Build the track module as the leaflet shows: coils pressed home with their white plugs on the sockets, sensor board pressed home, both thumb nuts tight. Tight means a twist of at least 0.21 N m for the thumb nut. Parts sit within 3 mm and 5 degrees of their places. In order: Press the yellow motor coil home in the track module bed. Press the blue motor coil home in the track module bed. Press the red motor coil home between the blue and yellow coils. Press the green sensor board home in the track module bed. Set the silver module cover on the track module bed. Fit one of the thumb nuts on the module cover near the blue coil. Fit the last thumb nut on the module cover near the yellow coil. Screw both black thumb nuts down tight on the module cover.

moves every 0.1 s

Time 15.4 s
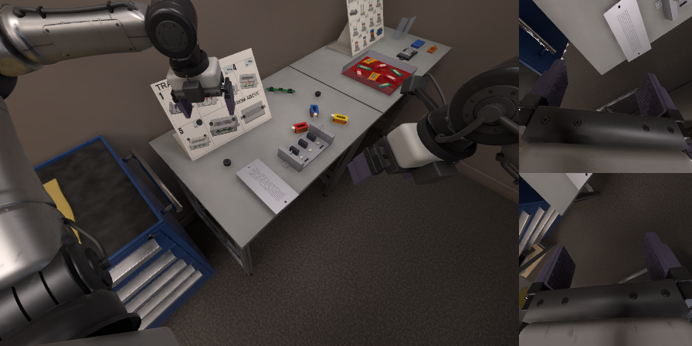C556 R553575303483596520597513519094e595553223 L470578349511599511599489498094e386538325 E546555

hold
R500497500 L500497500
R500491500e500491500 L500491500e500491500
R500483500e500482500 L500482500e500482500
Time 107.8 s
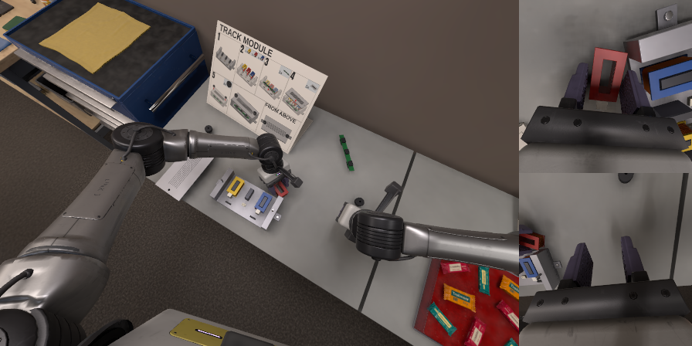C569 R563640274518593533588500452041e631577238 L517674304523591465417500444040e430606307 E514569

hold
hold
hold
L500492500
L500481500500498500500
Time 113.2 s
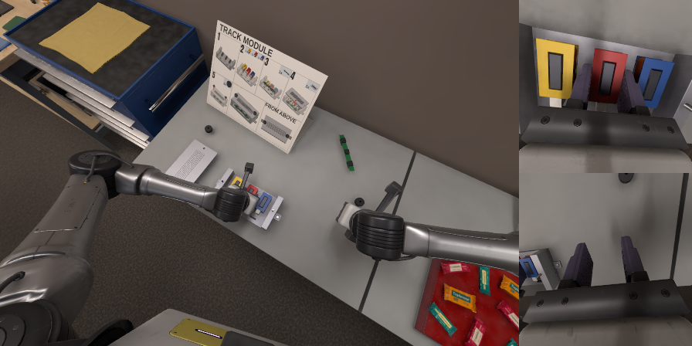C569 R563640274518593533588500452041e631577238 L491671296522590537586500450035e401616294 E514569

hold
hold
L499499500
L499498500
L499497500
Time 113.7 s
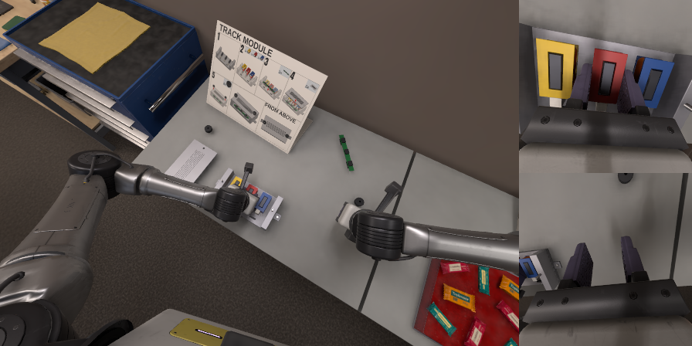C569 R563640274518593533588500452041e631577238 L491672296522590537586500450035e401616294 E514569

hold
hold
L499500500
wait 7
L500500500500500500510
L500500500500500500505
hold
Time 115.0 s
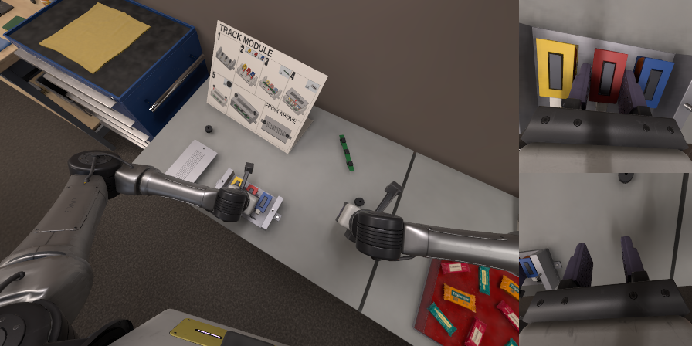C569 R563640274518593533588500452041e631577238 L491672296522590537586500450042e401616294 E514569

hold
R500500502 L500498500
R501501509 L499490500
R503503520500502500500 L499479500
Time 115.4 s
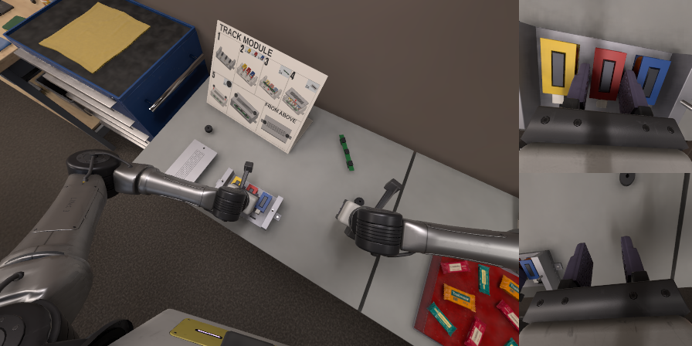C569 R563640277518593533587500451041e631577239 L490669296522590537586500450040e401615294 E514569

R506505536501507500500 L497463501499500501500
R508506548501513499500e487500521 L492452503e492476511
R509507553502518499500e482501527 L479448506500499500500e480468507
R508507554502523498500e479504529 L466451508500498500500e466465500
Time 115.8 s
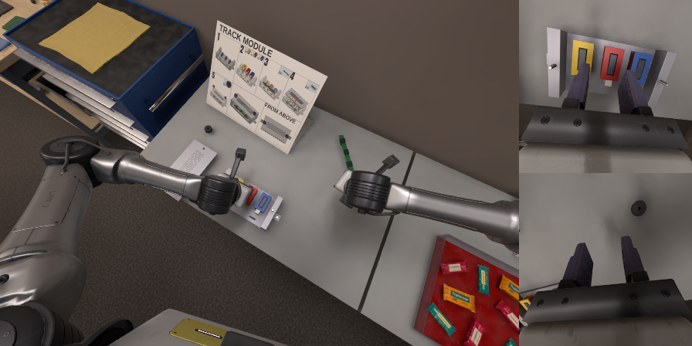C569 R567643297526592530575500434041e626578246 L484649298521591537587500450040e396606297 E514569

R508508552502526498500e476507529 L453462510499497501500e453464489
R509508551502527498500e474508529 L446473512499497501500e444466476
R510509550502527497500e472509528 L441483514499496501500e441467465
R511511549502527497500e469511528 L439491514499496501500e443467458
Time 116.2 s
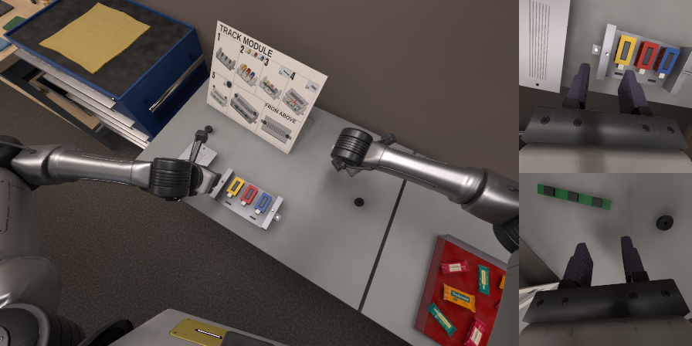C569 R571647319539590518543500410041e615581259 L461638303518591536589500455040e374591288 E514569

R513516548502526497500e466514527 L438495514499496501500
R515520547501523497500e465515524 L438498514499496500500
R516525538501517498500e469516518 L438499514499497500500
R516526529501510499500 L439501513499498501500
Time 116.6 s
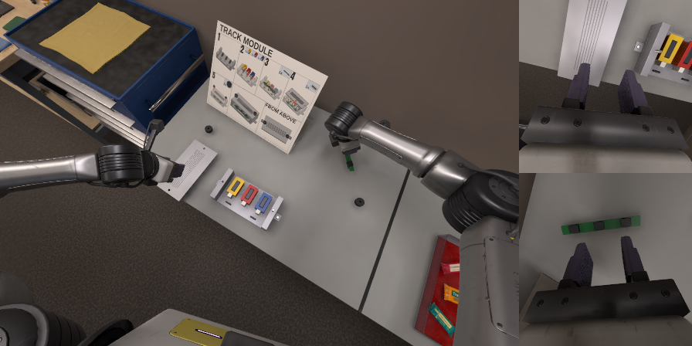C569 R577656337546589506514500401041e600587269 L434637309516592536591500459040e354577266 E514569

R514522516500505499500 L447503511499498500500
R509515507 L458505509
R505508501 L473506506
L485506504
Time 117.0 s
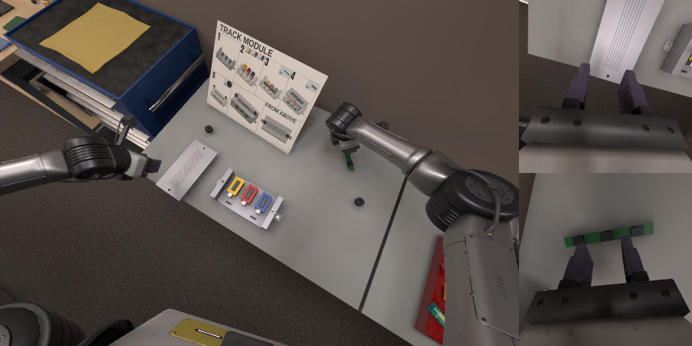C569 R580662340546589505511500401041e596591271 L418639312516592535592500460040e347570253 E514569

R501500500 L494504502
hold
hold
hold
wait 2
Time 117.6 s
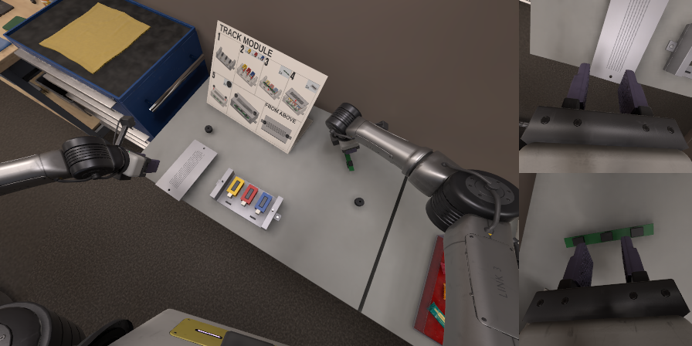C569 R580662340546588505512500401041e596592271 L417640313515592535592500461040e347570252 E514569

R502503500
R505507500
R508513501
R510518501501500500500
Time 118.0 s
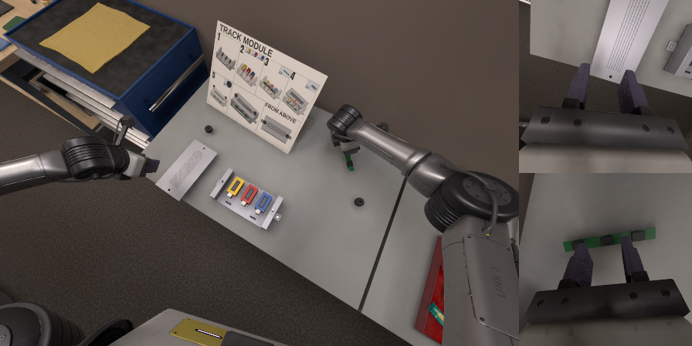C569 R582665341546588505512500401041e595593271 L417640313515592535592500461040e347570252 E514569

R510520501
R509517501500500499469
R507512501
R503507501500500500500
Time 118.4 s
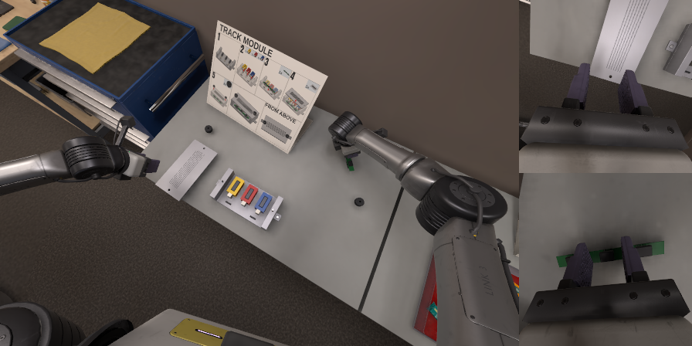C569 R586672341547588505511500401041e594597270 L417640313515592535592500461040e347570252 E514569

R502503500
hold
R500500500
hold
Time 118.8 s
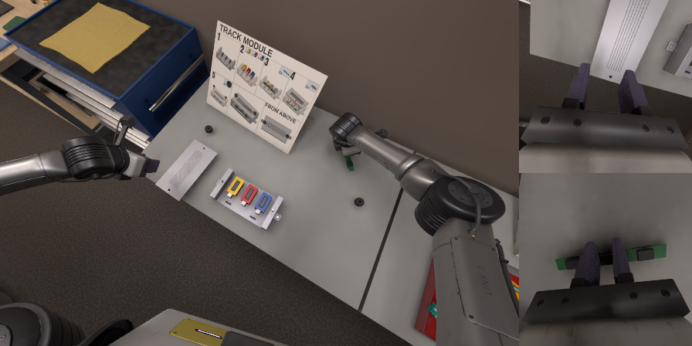C569 R587673341547588505511500401019e593597270 L417640313515592535592500461040e347570252 E514569

hold
hold
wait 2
R500492500
R497483498500499500500
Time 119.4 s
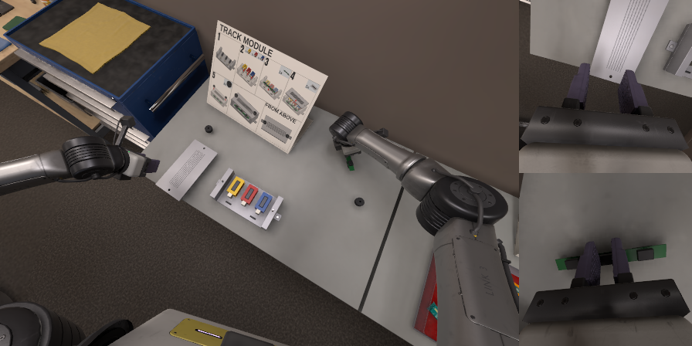C569 R586670341547588505512500401019e594597270 L417640313515592535592500461040e347570252 E514569

R487472493500495500500
R475466487500490500500
R465468482500483500500
R460474480500476500500
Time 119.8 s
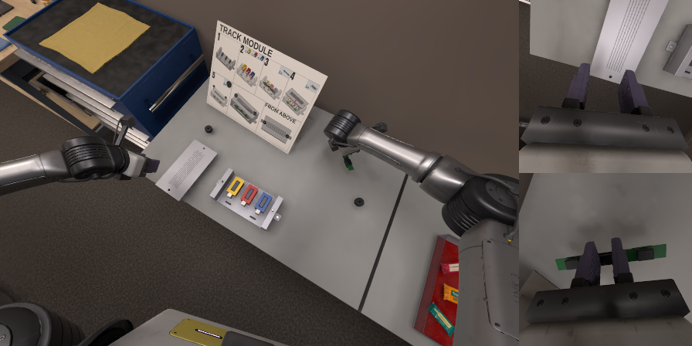C569 R575657335545588515531501405019e601589268 L417640313515592535592500461040e347570252 E514569

R460480480499471500500e511483497
R461483482499468500500e509483498
R463486483499466500500 L500500500
R464488483500464501500
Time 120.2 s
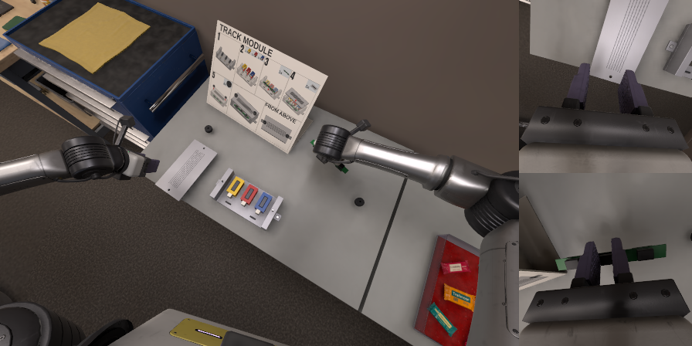C569 R558650327533588534572500430019e605582267 L417639313515592535592500461040e347570252 E514569

R464488484500463501500
R465489484500463500500e507487497
R466489484500463500500e504486499
R467489485499462500500e505487498
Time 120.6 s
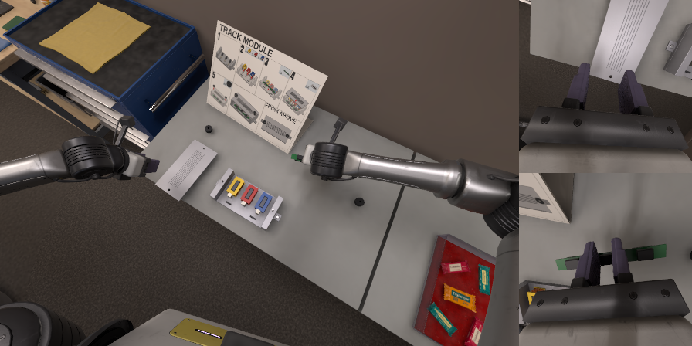C569 R543645320510588546598500479019e608577266 L417640313515592535592500461040e347570252 E514569

R468490484499461500500e503487499
R468490484500461501500e503486499
R468490484500462501500e500486501
R469490484500462500500e498483503
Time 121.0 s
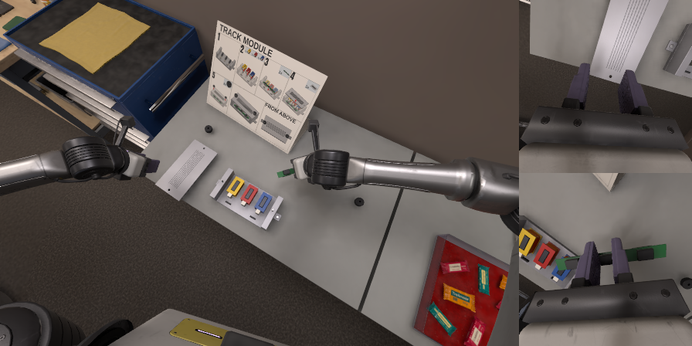C569 R529641313483588544593500536019e609572266 L417640313515592535592500461040e347570252 E514569

R469490483500461500500
R469489482499461500500
R469489482499461500500e488478509
R469490482500461501500e484475511
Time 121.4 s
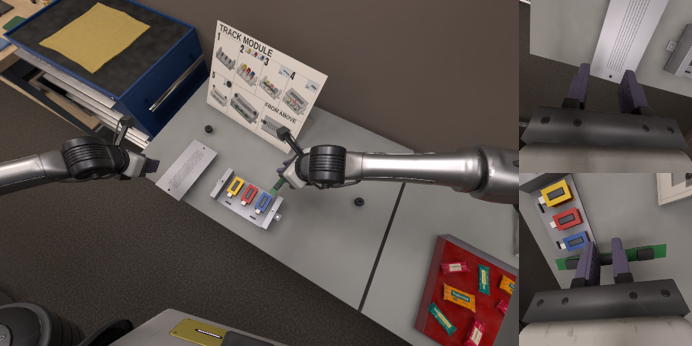C569 R516636305462588527558500582019e606563269 L417640313515592535592500461040e347570252 E514569

R470490482500461501500e480478512
R470490481500461500500e480485512
R469491480500462500500e480497512
R468493480500462500500
